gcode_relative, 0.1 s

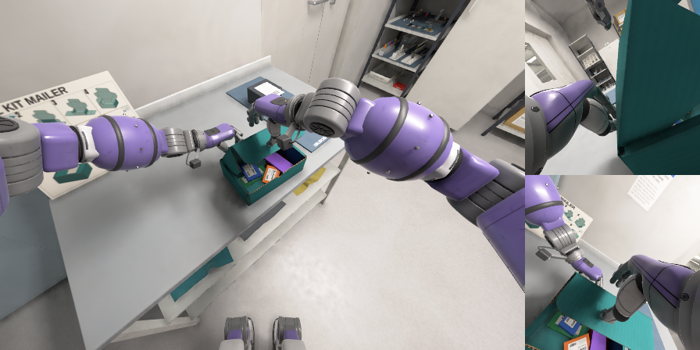R 501 2 1037, 25 19 -95, 76 57 32, 57, tips 15 11 124, 21 83 125, 4 83 125, -12 83 122. L 585 83 889, 23 -42 -88, -58 66 -47, 3, tips 15 -37 124, 21 -56 125, 4 -56 125, -12 -57 121. Base. Head 0 54. Camera 126 0 1373, 58 0 -81, 0 -100 0

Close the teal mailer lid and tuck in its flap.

T1 G91 G1 X-1.9 Y-1.6 Z-4.3 A0.6 B-1.0 C0.0 S57.0
